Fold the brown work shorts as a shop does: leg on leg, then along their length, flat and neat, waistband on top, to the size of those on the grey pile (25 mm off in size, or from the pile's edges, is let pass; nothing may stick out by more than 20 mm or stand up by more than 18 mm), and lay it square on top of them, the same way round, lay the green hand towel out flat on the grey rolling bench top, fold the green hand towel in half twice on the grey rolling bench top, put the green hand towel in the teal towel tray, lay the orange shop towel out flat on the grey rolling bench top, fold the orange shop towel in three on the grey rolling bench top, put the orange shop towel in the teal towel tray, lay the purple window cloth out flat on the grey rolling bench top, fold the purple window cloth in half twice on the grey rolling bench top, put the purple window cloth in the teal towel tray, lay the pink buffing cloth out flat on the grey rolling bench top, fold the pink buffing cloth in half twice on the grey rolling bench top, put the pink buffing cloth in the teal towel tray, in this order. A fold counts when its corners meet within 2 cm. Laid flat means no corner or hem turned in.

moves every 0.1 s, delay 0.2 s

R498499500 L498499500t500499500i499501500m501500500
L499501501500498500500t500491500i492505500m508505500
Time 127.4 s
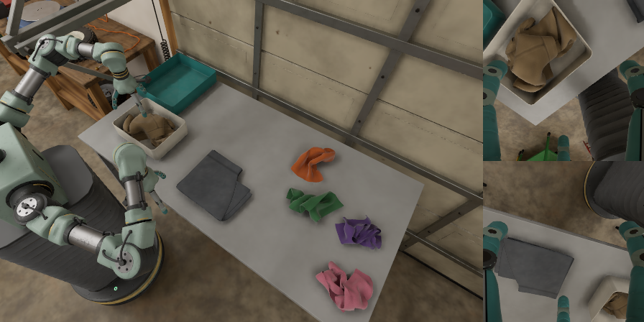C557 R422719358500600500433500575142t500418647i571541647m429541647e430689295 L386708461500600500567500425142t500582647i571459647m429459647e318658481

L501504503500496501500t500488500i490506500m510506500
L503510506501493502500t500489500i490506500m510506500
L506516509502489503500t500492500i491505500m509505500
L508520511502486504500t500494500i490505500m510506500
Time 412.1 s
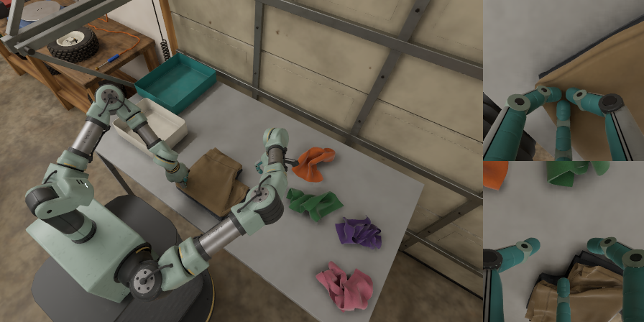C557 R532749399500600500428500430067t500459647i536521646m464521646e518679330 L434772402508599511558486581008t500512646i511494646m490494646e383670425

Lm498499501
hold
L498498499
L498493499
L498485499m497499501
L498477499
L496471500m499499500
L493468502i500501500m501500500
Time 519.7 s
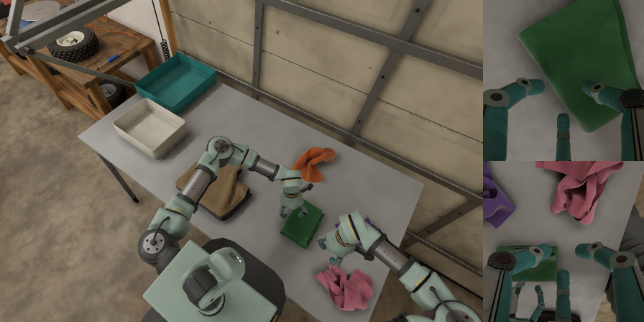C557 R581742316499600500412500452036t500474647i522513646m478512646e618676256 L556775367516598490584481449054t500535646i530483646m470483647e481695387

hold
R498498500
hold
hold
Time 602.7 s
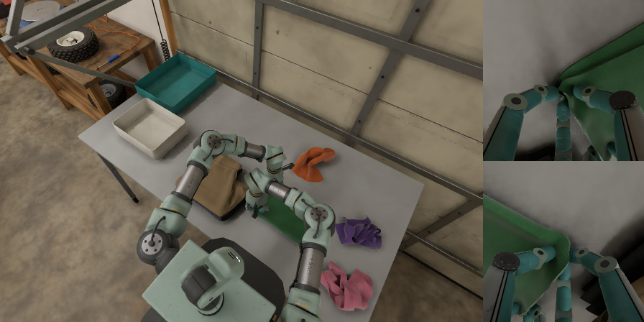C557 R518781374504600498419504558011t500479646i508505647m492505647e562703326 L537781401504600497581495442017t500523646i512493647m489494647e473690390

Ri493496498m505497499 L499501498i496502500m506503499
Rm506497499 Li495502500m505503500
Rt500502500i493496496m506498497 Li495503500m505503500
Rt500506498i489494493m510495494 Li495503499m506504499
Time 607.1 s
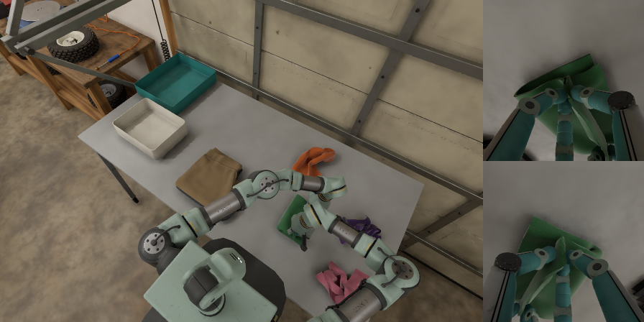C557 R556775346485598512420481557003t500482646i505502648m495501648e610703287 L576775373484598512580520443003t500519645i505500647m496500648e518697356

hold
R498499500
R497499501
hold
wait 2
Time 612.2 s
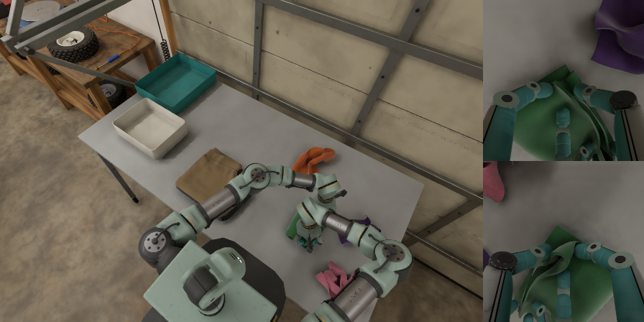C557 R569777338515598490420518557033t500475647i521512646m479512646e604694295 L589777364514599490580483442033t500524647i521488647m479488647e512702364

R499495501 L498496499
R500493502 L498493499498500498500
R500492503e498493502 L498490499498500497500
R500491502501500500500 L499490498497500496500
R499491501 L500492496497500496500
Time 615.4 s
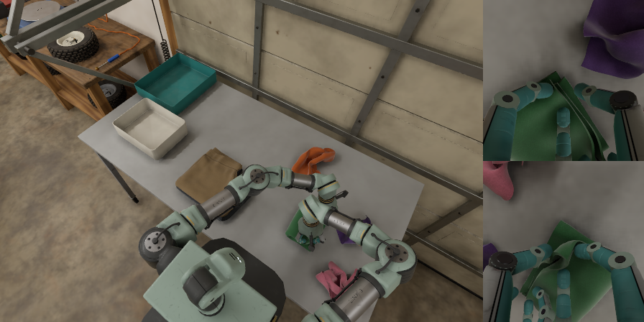C557 R571773338515598491420517558033t500475647i521512646m479512646e605690294 L592778362519597485579476443032t500524647i521488647m479488647e511704364

R507500495
R506502494 L498500499m499499501
R505505494
R503507495
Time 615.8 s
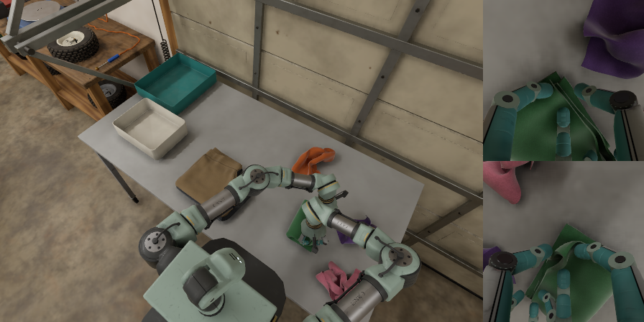C557 R574774336515598491420517558033t500475647i521512646m479512646e607690291 L592778362519597485579476443032t500524647i521488647m480488647e511704364

R501507497 Lm498498500
R500505499 Li500500499
R500504499
hold
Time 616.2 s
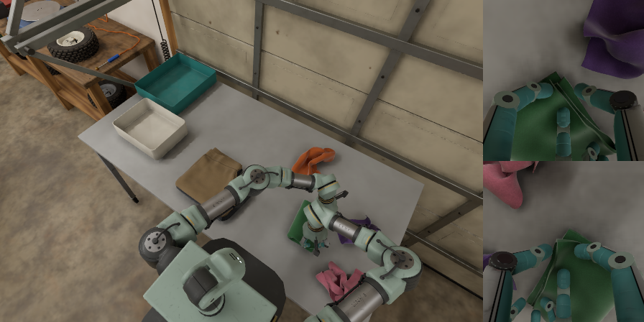C557 R575776335514599491420517558033t500475647i521512646m479512646e607692290 L592778361519597486579476443032t500524647i521488647m479488646e511704364

hold
L498501499
Li500500501
Lm498498502
R499498500t500496500i504502501m496502501 L498499499t500505500i505497501m494496502
R499493500t500489499i512507500m488506500 L498494499t500512500i512493500m486491501
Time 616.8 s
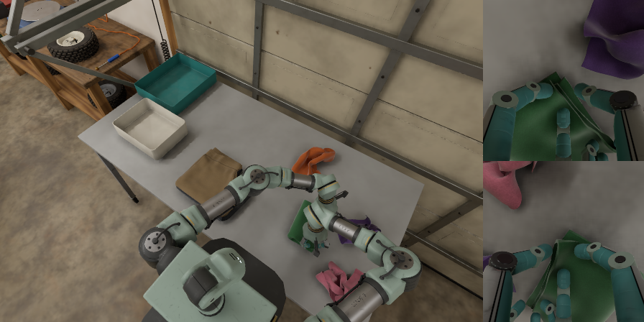C557 R575777335515599491420517558033t500475647i521512646m479512646e608693290 L592779361519597485579476443032t500524647i521488646m479488646e512704364

R500485499t500489500i513508500m487507500 L498487499i514492500m484490501
R500477499500498500500m487507500 L497479500500498500500m484490501
R500471498501495501500i503502500m497502500 L496473501500495500500i503498500m489493500
R500471497501490503500i499499500m501500500 L492473502500490502500i498501500m498499500
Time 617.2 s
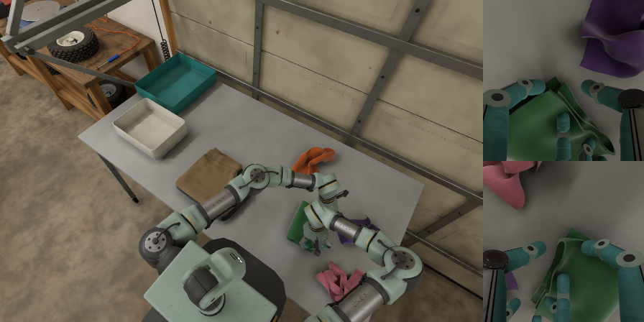C557 R576773335515598491420517557058t500465647i533519647m467519647e608690289 L592775362519597486579476444060t500535647i533481647m466480647e511702364

R503474496502485504500 L488477504500485503500m505503500
R506478494502482504500m502499500 L484481505500482504500m507505500
R509481492502481504500 L481484507500481505500
R511482491502481505500 L478485509500481505500
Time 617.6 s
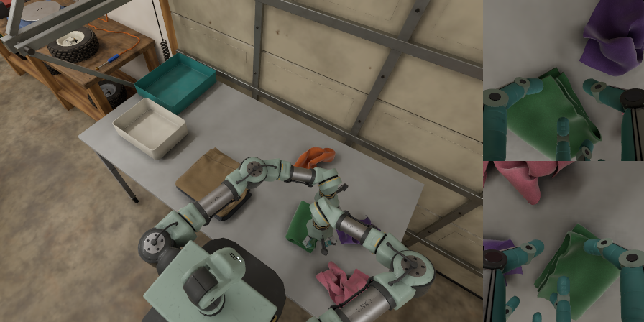C557 R577764334512599495411513544058t500464647i532518647m468519647e610684283 L588767363518598489588479457059t500536647i532482647m466480647e508695368

R513483490501481505500 L476488509499482505500
R514484490502481505500 L475489509499482505500
R515486490502481505500 L474491508499481505500
R515489490502481505500 L475491508500481505500
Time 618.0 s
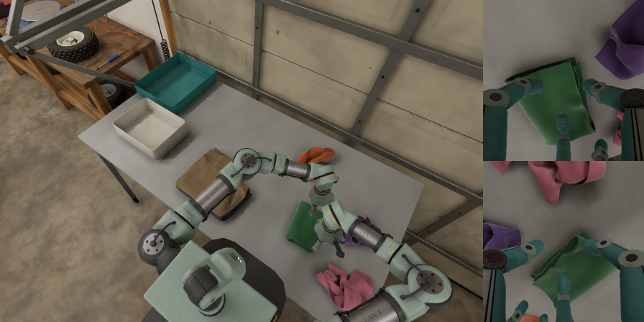C557 R582758330506600499402506521057t500464647i532518647m468518647e614680274 L581763366514599492597484479057t500536647i531482647m468482647e503689372

R514490491502481504500 L476491507500481505500
R512492492501481504500 L478491506500482505500
R510493493501481504500e504497484 L479493504500481505500
R508494495501481503500 L481495503500481504500
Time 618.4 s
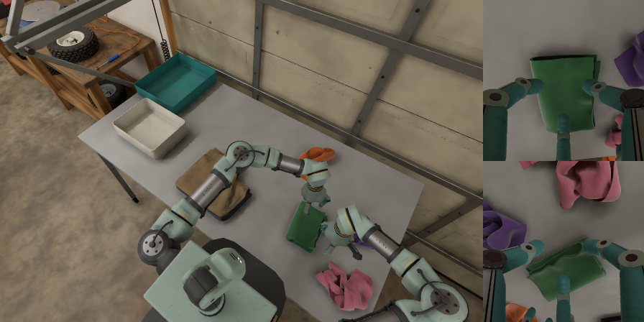C557 R587755327500600503400500497057t500464647i532518647m468518647e617679264 L572760369510599495599490503057t500536647i531482647m468482647e497685376

R506495497502481502500 L482496502499481503500
R506495499502481501500 L483496501499481502500
R506495500502481500500 L484495501499481501500
R507494502501481500500 L484495499500481501500
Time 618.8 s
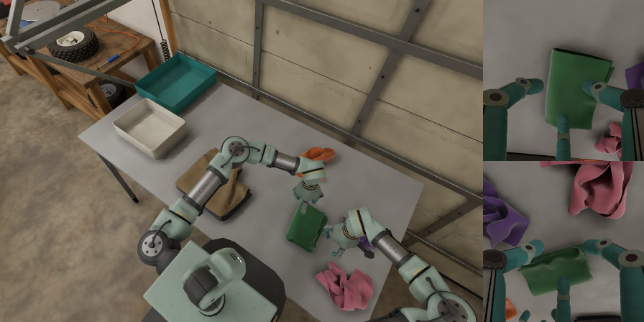C557 R590753326495600504404497473057t500464647i532518647m468518647e618678260 L566759370507600496596494527057t500536647i531482647m468482647e493682378

R508495503501480499500 L484495499499480501500
R509495504501480499500 L483495497499480502500
R510496505502480499500 L483496497499480502500
R510496507502481500500 L483496495499481502500
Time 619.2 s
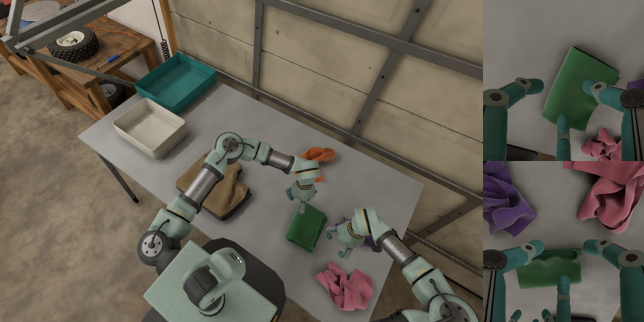C557 R594752327495600504414498450057t500464647i532518647m468518647e618677259 L561757370506600497586496550057t500536647i531482647m468482647e489680381

R510497508502481500500 L483497495499481501500
R509498509501481500500 L483497494499481501500
R508498509501481499500 L484499493500481502500
R508498509502482499500 L485499493500482502500
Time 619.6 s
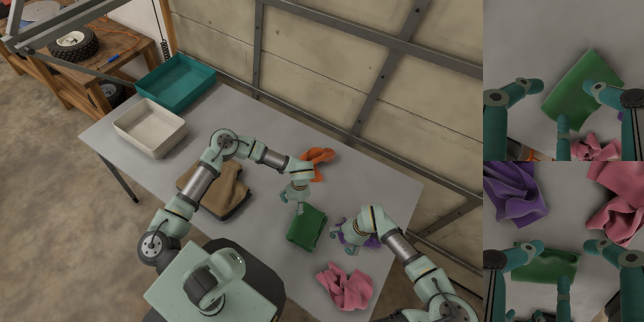C557 R598751330493600505428499430057t500464647i532518647m468518647e618677260 L555757368505600497572498570057t500536647i531482647m468482647e484679383

R507497508502483500500 L487499494500484501500
R506498507501487500500 L490498495499487501500
R503498506501490500500 L492498496499490501500
hold
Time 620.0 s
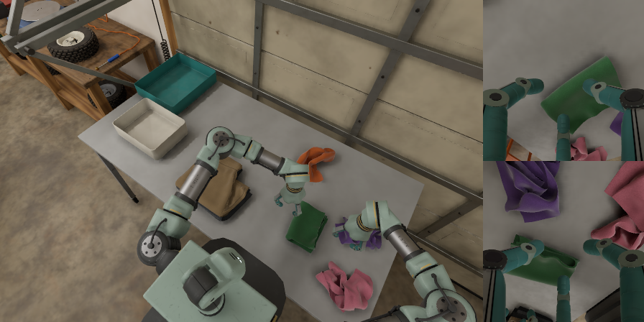C557 R601751333492600505445500417057t500464647i532518647m468518647e617677262 L551757366504600498555499583057t500536647i531482647m468482647e482678384

hold
hold
R499498499
hold
hold
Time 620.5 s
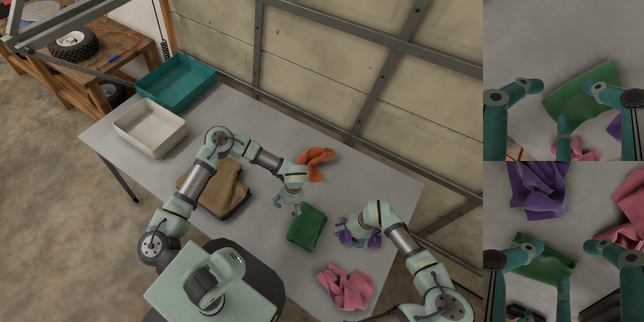C557 R601751334492600506449501414057t500464647i532518647m468518647e617677263 L550756366503600498551500586057t500536647i531482647m468482647e482678384

hold
L499499500
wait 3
R499498502500497499500 L499499496500497500500
R500498505500494499500 L499499493501494500500
R501499508500489499500 L500498488501489501500
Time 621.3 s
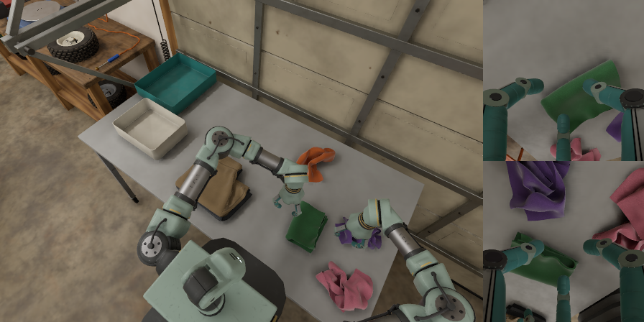C557 R602751334493600505449501414057t500464647i532518647m468518647e617677263 L550757365503600498551500586057t500536647i531482647m468482647e482678384

R502500510500486499500 L500498485502486501500
R502500512501484499500 L502499482502483502500
R501500514501482499500 L502500481502482502500
R500501514501481498500 L503501480502481502500
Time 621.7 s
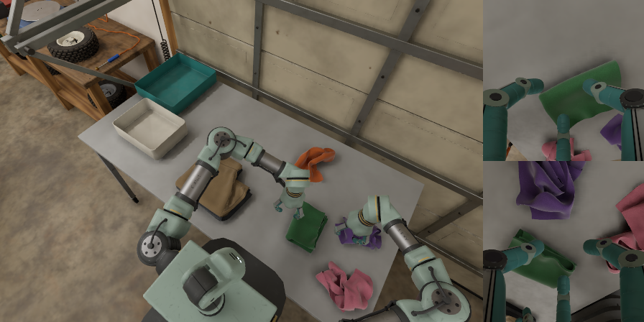C557 R603751338493600504464502407057t500464647i532518647m468518647e616677267 L550757361502600500536499593057t500536647i531482647m468482647e485678382

R499503514501480498500 L504502479502481502500
R498504513501481498500 L505502480502481502500
R497504513501481499500 L506501482502481502500
R496503512501481498500 L506501483502481502500
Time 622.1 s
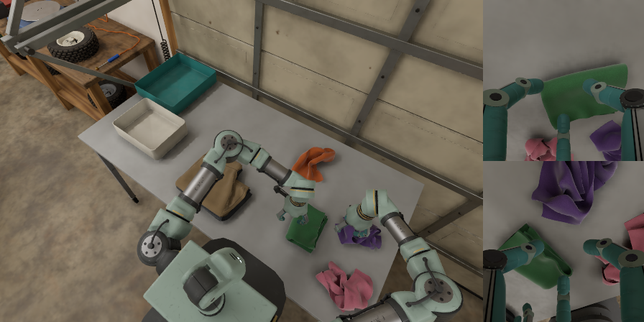C557 R603753343494600504487503401057t500464647i532518647m468518647e614678272 L552757354499600503513498599057t500536647i531482647m468482647e491678379

R495503512501481498500 L506501484502480502500
R494503510502481499500 L508502484502480502500
R493504509502481500500 L510502485502480501500
R492504508503480500500 L512503485502481501500
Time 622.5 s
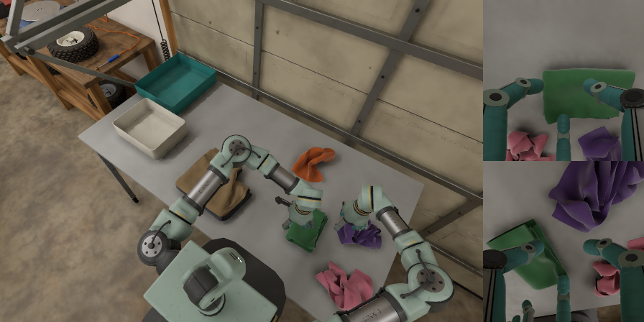C557 R602754348494600504512504401057t500464647i532518647m468518647e612678277 L555758348495600504488495599057t500536647i531482647m468482647e497679375

R492504508503480500500e496503510 L513503484503481501500
R491504508503481501500 L513504484503481501500
R491505509503481501500 L512504483503481501500
R489506510503481501500 L512505484503481500500
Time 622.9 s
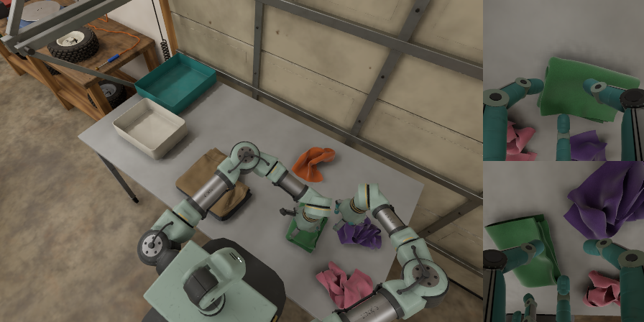C557 R600756351493600505536508407057t500464647i532518647m468518647e611679280 L560760342492599506464491593057t500536647i531482647m468482647e505681369

R489508511504481501500 L513506484504481500500
R489509510504481501500 L514507485504481500500
R489510510503481501500 L514507485503481501500
R488510509503481501500 L513508487503481501500
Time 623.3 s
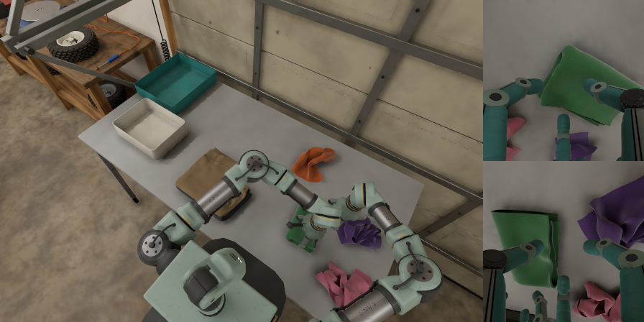C557 R596759354490599507555512417057t500464647i532518647m468518647e611681282 L565762337490599508445488583057t500536647i531482647m468482647e510683364

R488512508503481501500 L512509489503481500500
R489514504503482501500 L511511492503482500500
R490515501502484501500 L511512495503484500500
R491514499501487501500 L509511497503487500500
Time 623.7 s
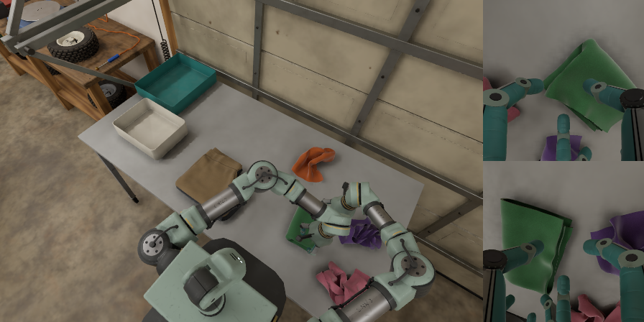C557 R592764358486599508575516435057t500464647i532518647m468518647e609686286 L571766333486599509425484564057t500536647i531482647m468482647e517688356

R492511498501490501500 L506508498502490499500
R494506498
hold
hold
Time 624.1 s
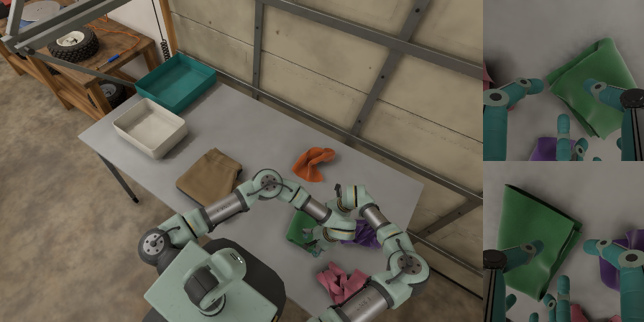C557 R590769357484598507583518446057t500464647i532518647m468518647e609689287 L574770332485598510417482553057t500536647i531482647m468482647e520691352

hold
L499499500
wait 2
R499501499 L499500499
R500503498 L500501498
R501507497 L502504497501500501500m500500499
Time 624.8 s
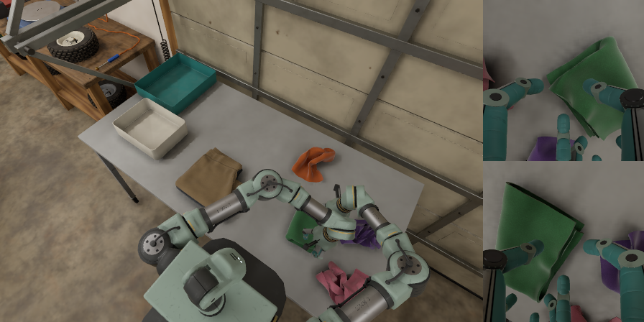C557 R590769357484598507582518446057t500464647i532518647m469518647e609689287 L574770332485598510417482553057t500536647i531482647m469482647e520691352

R502510496500500501500 L504507496
R501513496 L503510496
R500514497 L501512497
R499514497 L499513499
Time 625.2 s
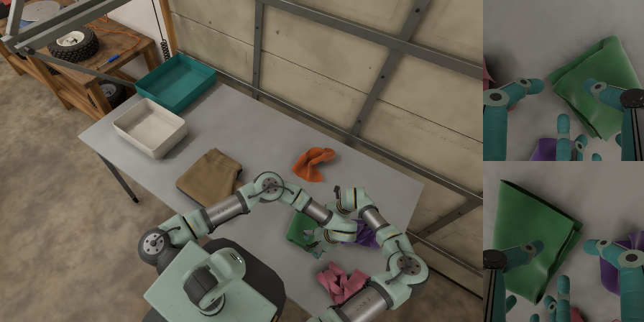C557 R591772357483598507582518446057t500464647i532518647m469518647e610692286 L575772331484598510417481553056t500536647i531482647m470482646e522694349

R498514497 L498513500
R498511498 L498510500
R498507499 L499507500
R498503499 L499503500m498500501
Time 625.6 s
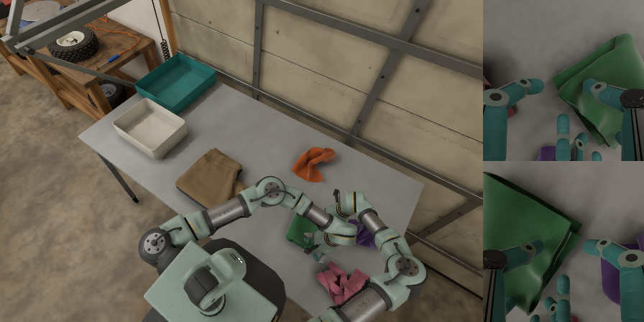C557 R591778356483598507582518446056t500464647i532518647m469518647e610695286 L576777330484598510418481553056t500536647i531482647m470482646e522697349

L499501500500499500500
hold
Lm498501500
hold
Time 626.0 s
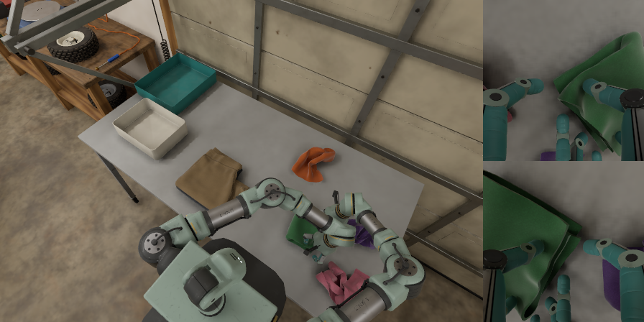C557 R591780356482598507582518446056t500464647i532518647m470518647e610696286 L576779330484598511417481553056t500536647i531482647m469482647e523698348

Rt500500499m498500500
R499500499 L498499501m498501500
R498501499 L498500501
R498502499 L498501501
R498502499m498500500 L498501501
R498502499 L498501501
Rt500500501m497501500 L498501501
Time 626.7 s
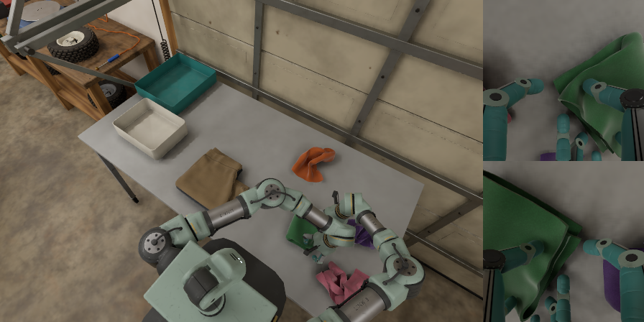C557 R591780356482598507582518446056t500464646i532518647m470517647e610697286 L576780330484598511417481553056t500536647i531482647m469482647e523699348

R498501499 L498502501m497501500
L498502501
hold
R498501499500500500500
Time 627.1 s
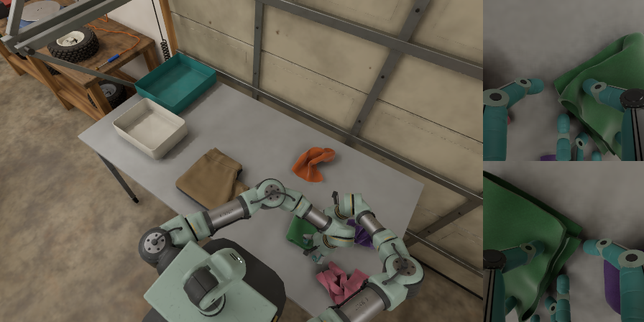C557 R591781356482598507582519446056t500465646i532518647m469517647e610697286 L576781330484598511417481553056t500536647i531482647m469482647e523699348

Rt500499501 Lt500501500
Rm497502500
hold
Rt500498500 Lm499500499
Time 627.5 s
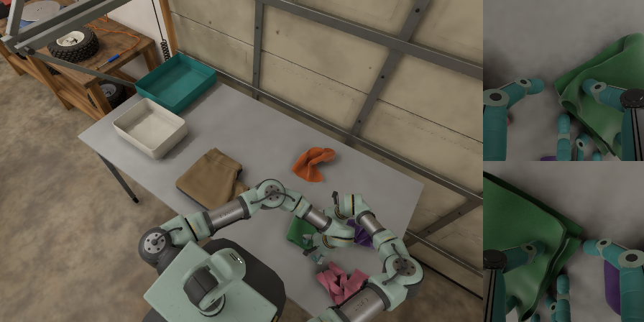C557 R591781356482598507582519446056t500465647i532518646m469518647e610697286 L575781330484598511418481553057t500536646i531482647m468482647e523699348

hold
Rt500504500i497498500m502499500 Lt500497500i496502500m503502500
Rt500512500i490494500m510494500 Lt500489500i490506500m509506500
Rm510494500 Lt500489500i490506500
Rt500509500i490494500m510494500 Lt500488500i490506500m510506500
Rt500505499i496498499m504497499 Lt500497499i496502499m503502499
Rt500509497i492496497m508495497 Lt500493498i492505497m508504498
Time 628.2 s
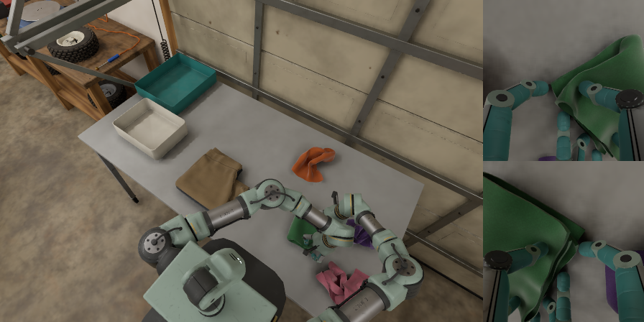C557 R590781356482598507582519447039t500472647i524513647m477514647e610697286 L575781331484598511417481553039t500528647i523487647m476487646e523699348

Rt500512496i491495496m509494495 Lt500491497i490506496m510506496
R500501499t500510497m508495496 L498501499
Rm505497498 Lt500493498
Rt500506498 Lt500494498i496503498m504502498
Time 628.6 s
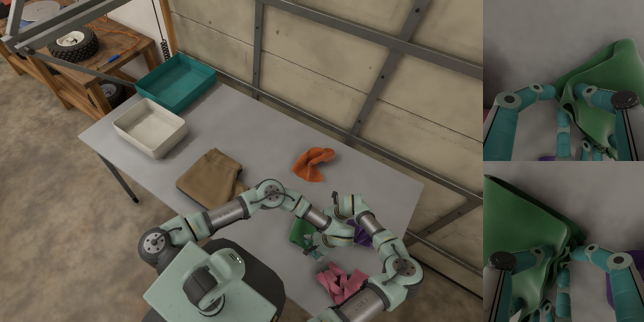C557 R590781356482598508582519447022t500479645i515510644m485509644e610697286 L575781331484598511417481552021t500521645i514492644m485491644e523700348

Ri497497499m503498499 Lm503502499
Rt500506498
Lt500495499
Rm503498499 Li498502499
Lt500496499i499502500m501501500
Rt500506498 Lt500497500i500501501m499500501
Ri497497498 Lt500498500i501500501m498499502
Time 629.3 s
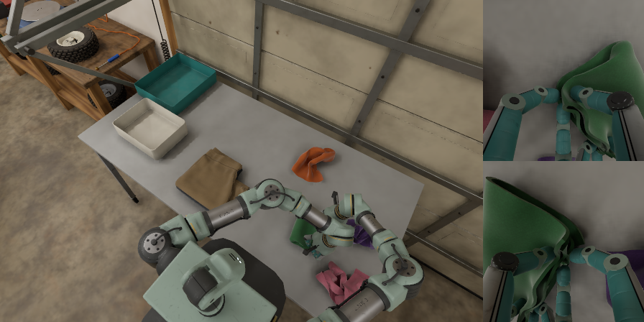C557 R590781356482598507582519446018t500480645i514509644m487508643e610697286 L575781331484598511417481552015t500519645i511493644m488493644e523700348

Lt500499500i502500501m498499502
Lm498499501
Lt500499500i502500501m498499501
hold
Li502499501m498500501
Lt500500501
hold
Rt500507498i496497499m503498499 Lt500498500i499501500m500501500
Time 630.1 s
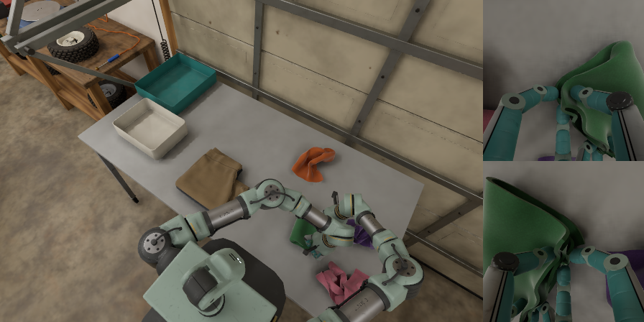C557 R590781356482598507582519446018t500480645i513509644m487508643e610697286 L575781331484598511417481552020t500519646i515491646m485491646e523699348

Ri496497498m504497498 Lt500495498i494503497m505503497
Lt500492496i490506495m509506495
Rt500507497i495496497m505497498 Lt500492497
Ri496496498
hold
R500500499t500507498
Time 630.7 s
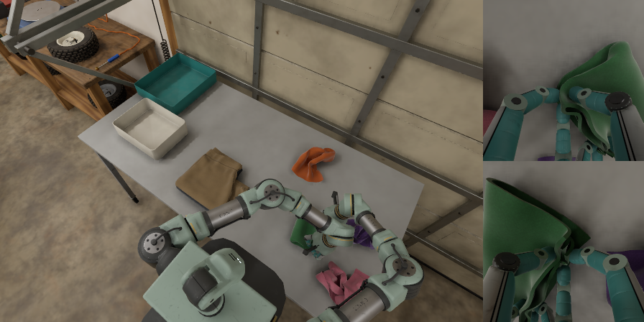C557 R590781356482598507582519446015t500481645i512508643m488507643e610697286 L575781331484598511417481552011t500516645i510494644m489493644e523700348

hold
R500501499
Rt500508497i496497498
hold
hold
R500501499i496496498
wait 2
R499499500 L499498498
R499497500 L499496499
R499494501500500500500 L498493499500501500500
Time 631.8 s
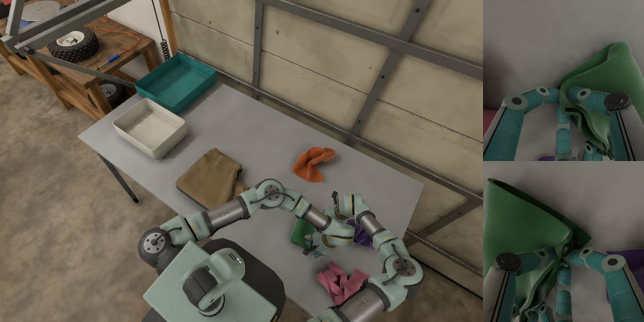C557 R590781356482598507582519446015t500482645i511508644m488508643e610697286 L575781331484598511417481552011t500516645i510494644m489493644e523699348

R499491501m505496498 L497491499500501501500t500494497
R498488501501500500500 L496488500
R498485501501500500500 L496486500500500501500t500494498m506504498
R498484501501500501500t500507498i497497498 L495484501
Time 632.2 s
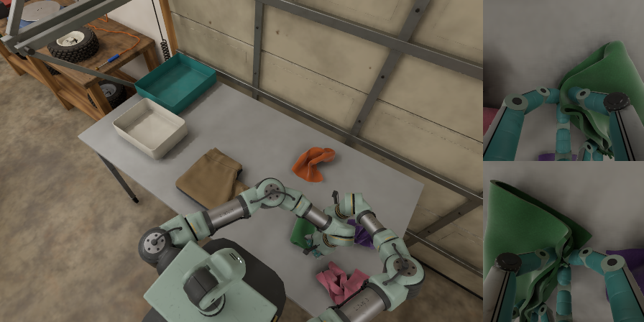C557 R590779356481598507582520446013t500483645i510507643m489508643e610696286 L575779331483598511418480553010t500515645i509494644m489493644e523697348

R497484502 L496484501500500501500
R497485502 L496486501t500494498i494504498m506504497
R497487503501500500500t500507497i496496498m505496498 L496487500501500501500i494504497
R498490502 L496489500501500501500
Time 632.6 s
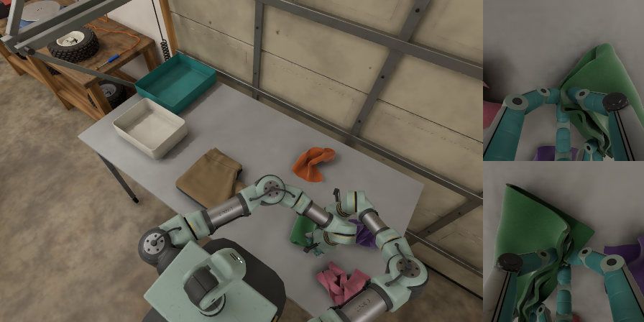C557 R590774356480598508582521447012t500484646i510507643m489508644e610694285 L574774331483598511418479553009t500514645i509494644m490494644e522694349

R498492501m506495497 L497491500t500493497i493504497m507504497
Rt500508497 L497495499
Lm507505496
R499498500 L498498499t500493497m507505496
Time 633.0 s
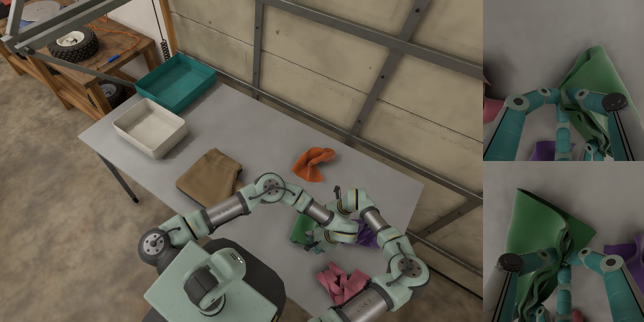C557 R589771357480598509582521447012t500484646i510507643m489508644e610692285 L574770332481597512418478553009t500514646i509495644m490493645e522691349

Ri495496498 Li493504496
hold
Rm506495497
Rt500508496
hold
R499500500500500501500 L498500500
R500502499 L499502499
R501505498 L500506499
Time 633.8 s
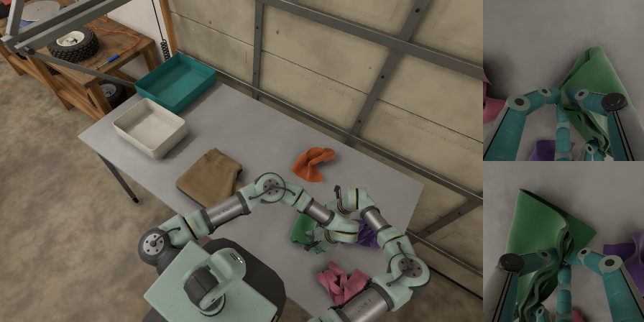C557 R589770357480598509582522447011t500484646i509507644m489508644e610692285 L574770332481597512418478553008t500514646i508495644m490493645e522691349

R502507496 L500508498
R502509496 L500510497
R502510495 L500510497
R500510496 L501511497
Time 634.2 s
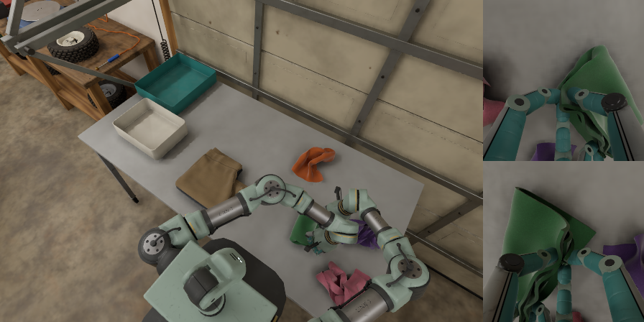C557 R590773357479597509582522447011t500484646i509507644m489508644e611693285 L574773331481597512418478553008t500514646i508495644m490493645e522694348

R500510497 L500511498499500499500
R498510499500500499500 L499511499499500498500
R498509499499500498500 L498510500499500498500
R497507500 L499507500499500498500t500493497
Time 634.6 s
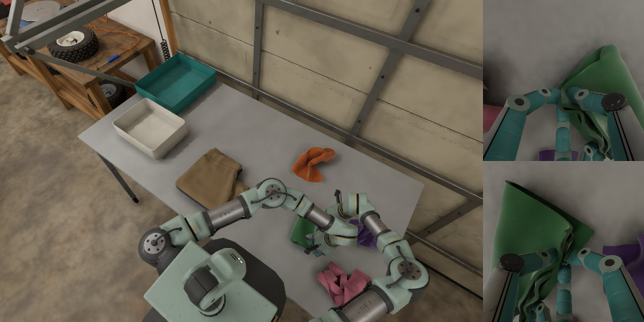C557 R591777355479597509582522447011t500484646i509507644m489508644e611696284 L575778331482598511418479553008t500514646i508495644m490493645e523697348

R498505499499500498500t500508497 L499506500
R499504499 Lm507505496
hold
Rm507494496
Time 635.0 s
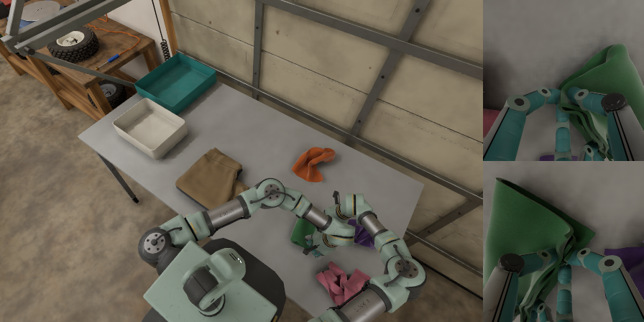C557 R591780355482598508582520447011t500485646i509506644m489508644e611697285 L575780331483598510418480553008t500514646i508494644m490493645e523699348

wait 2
R499501499499500499500t500506497i498497498m505495497 L499500500499500499500t500495498i495503497m505504497
R500501499t500497500i506502501m497500500 L499500499499500498500t500504500i504498500m496499500
R501500498498500497500t500488501i515507503m487505502 L501499499498500497500t500514501i515492502m487493502
R501500498497500496500t500485501i517508503m485507502 L502499499498500496500t500516501i518490502m484492502
R501499498497500495500t500485501i515508502m485507502 L503498499497499495500t500516501m485492501
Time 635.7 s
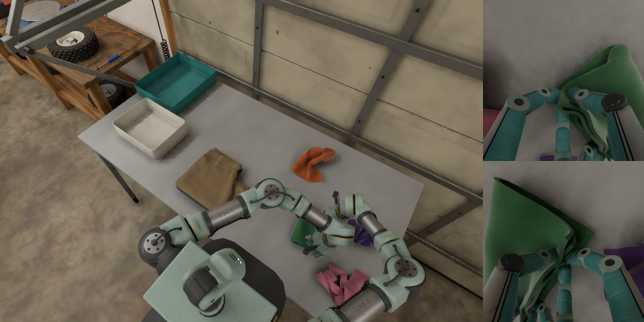C557 R591780355482598507582519446015t500483646i511508644m488509645e610697286 L575780330484598510418482554012t500516645i510494644m488492645e522699349

R501499498496500495500t500489500i507504500m492504500 L502498498497499495500t500512501m492496501
R502499498497500496500t500492500m497501500 L503498498497500495500m497499500
R502499498497500496500 L503498498497500495500t500505500i501500500
R502499498498500497500i499499500m501499500 L502499499
